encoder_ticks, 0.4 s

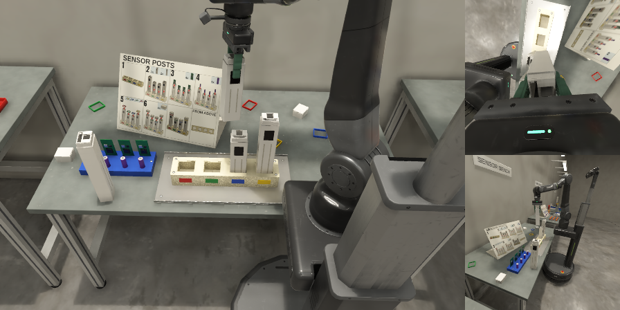R joints -47 21 85 8 77 117, 378 287 404, -13 5 -99, 95 30 -11, 45. Torso joints 499. Base. Camera -469 282 926, 70 0 -72, 2 -100 2
1516,2284,3013,2135,2927,3384,45,499,0,0,2048

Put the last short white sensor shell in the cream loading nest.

1434,2288,3053,2159,2850,3614,34,499,0,0,2048
